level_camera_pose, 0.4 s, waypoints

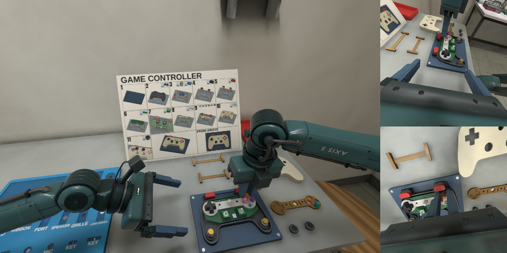R 150 403 265, 0 100 0, 98 0 18, 15. L -29 388 220, 85 50 14, 16 0 -99, 110. Base. Head 0 36. Camera 450, 0 58 81, 100 0 0
R538601316500600500598500518015 L493597305585550514516500401110 B500500500 E500500

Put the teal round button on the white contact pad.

R539596316500600500598500518015
